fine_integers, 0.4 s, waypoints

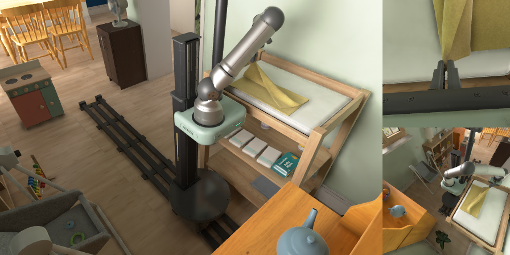R -90 489 1006, 0 -1 -100, 0 -100 1, 4. Base. Camera 740 -731 1689, -57 50 -65, 66 75 1
-9021,48854,100619,31350,20,24,437,0,0,0

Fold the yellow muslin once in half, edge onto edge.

-9204,58030,99529,31406,15,38,540,3,-1,1
